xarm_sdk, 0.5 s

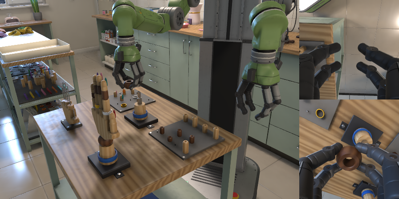R 452 -257 926, 1 -1 -100, 2 100 -1, 19, tips 19 -17 146, 18 18 145, -18 18 145, -18 -18 145. L 505 192 918, 0 -1 -100, 50 87 -1, 27, tips 19 22 147, 18 -22 147, -18 -22 147, -18 22 147. Base. Camera 1244 228 1269, -82 -41 -40, -43 90 -5
right.set_servo_cartesian([451.7, -256.5, 925.5, -179.6, 0.3, 179.0])
right.set_gripper_position(130)
right.move_thumb(18.9, -17.5, 145.7)
right.move_index(18.4, 17.8, 145.4)
right.move_middle(-18.4, 17.5, 145.4)
right.move_ring(-18.4, -17.8, 145.4)
left.set_servo_cartesian([505.1, 192.5, 917.5, -179.6, 0.1, 150.1])
left.set_gripper_position(184)
left.move_thumb(18.8, 21.6, 146.6)
left.move_index(18.4, -21.7, 146.6)
left.move_middle(-18.4, -21.9, 146.5)
left.move_ring(-18.4, 21.6, 146.5)
base.move(0.0, 0.0, 0.0)

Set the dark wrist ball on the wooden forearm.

right.set_servo_cartesian([452.5, -218.0, 931.2, -180.2, 0.0, 179.0])
right.set_gripper_position(32)
right.move_thumb(17.9, -7.5, 141.7)
right.move_index(19.4, 3.8, 140.4)
right.move_middle(-17.4, 3.6, 140.4)
right.move_ring(-17.4, -3.8, 140.4)
left.set_servo_cartesian([505.0, 192.8, 917.6, -179.6, 0.1, 150.1])
left.set_gripper_position(185)
left.move_thumb(18.8, 21.3, 146.5)
left.move_index(18.4, -22.0, 146.7)
left.move_middle(-18.4, -22.2, 146.1)
left.move_ring(-18.4, 21.3, 146.5)
base.move(-0.2, 0.2, 0.0)
